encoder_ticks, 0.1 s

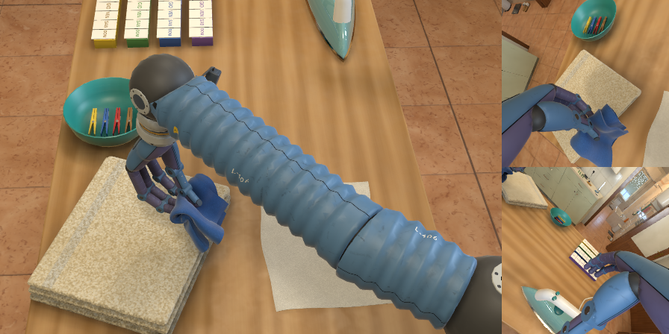R joints 43 99 -8 120 92 -76 30, 540 -553 293, 0 0 -100, 100 0 0, 116, tips 15 -27 139, 23 111 142, 6 111 142, -11 112 137. L joints 106 15 -89 60 92 -88 19, 894 15 136, -43 21 -88, -78 39 48, 12, tips 12 -29 144, 23 -55 142, 6 -57 142, -11 -53 139. Torso joints 230. Camera 850 731 992, -5 -67 -74, -100 6 2
2535,3175,1961,3416,3099,1181,2384,116,15,-27,139,23,111,142,6,111,142,-11,112,137,3252,2214,1036,2732,3094,1051,2268,12,12,-29,144,23,-55,142,6,-57,142,-11,-53,139,230

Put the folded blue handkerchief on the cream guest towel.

2537,3175,1955,3417,3099,1183,2384,116,15,-27,139,23,111,142,6,111,142,-11,111,137,3245,2178,1023,2637,3082,1069,2264,0,16,-46,143,21,-47,139,6,-51,140,-11,-51,138,231
